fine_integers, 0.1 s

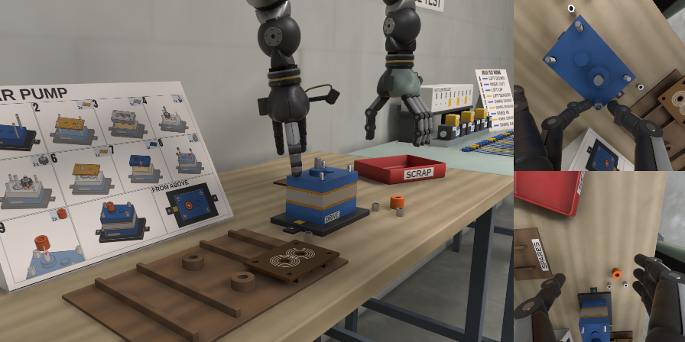R 414 -236 143, 0 0 -100, -100 1 0, 103, tips 0 -61 145, 23 59 147, 0 59 147, -23 59 147. L 475 52 113, -10 -9 -99, -65 76 0, 22, tips 0 21 145, 23 -103 129, 0 -19 147, -23 -103 129. Base. Camera -32 738 287, 65 -73 -21, -75 -66 -1
41381,-23564,14253,-22069,22319,53,10278,0,-6123,14494,2303,5915,14675,0,5924,14676,-2303,5937,14677,47532,5233,11322,10442,-28261,776,2205,0,2111,14522,2303,-10271,12906,0,-1864,14667,-2303,-10286,12862,0,0,0

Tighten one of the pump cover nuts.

41373,-23535,14248,-22080,22324,36,10353,0,-6172,14480,2303,5901,14665,0,5911,14666,-2303,5923,14667,47504,5158,11346,16618,-24961,374,2252,0,2171,14483,2303,-10263,12914,0,-1964,14654,-2303,-10278,12871,-6,-4,-1
